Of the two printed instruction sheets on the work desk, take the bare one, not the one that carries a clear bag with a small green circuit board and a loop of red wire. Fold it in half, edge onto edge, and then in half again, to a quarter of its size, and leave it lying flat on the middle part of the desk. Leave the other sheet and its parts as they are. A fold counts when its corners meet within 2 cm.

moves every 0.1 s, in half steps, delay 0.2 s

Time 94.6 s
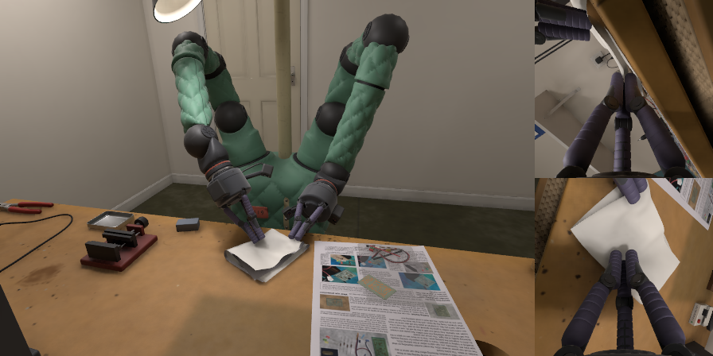C521 R490585383549573452553432449007e446490482 L510586382450524417517597518003e570490442

R453494464
R471516473
R495530485
R503528492
R503520497
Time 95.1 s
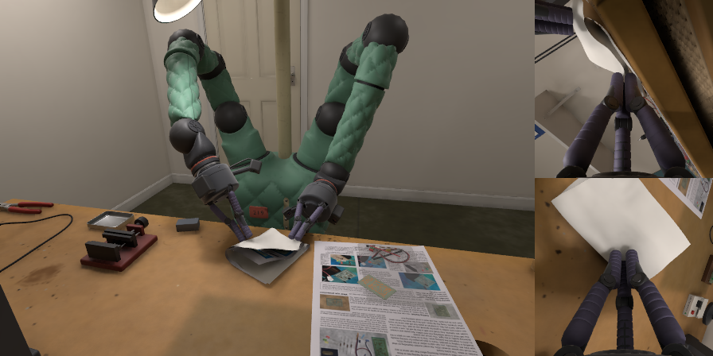C521 R484582378549574453553432449007e443490480 L510586382450524417517597518003e570490443

R502512501
R501492503
R496474501
R474466484
R452472468
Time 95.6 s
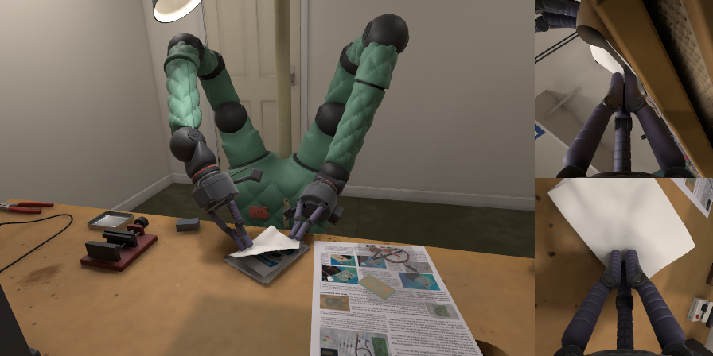C521 R484586377549574453553432449007e444492478 L511586382450524417517597518003e570490443

R454494467
R473516476
R492526487
R501524492
Re503516492
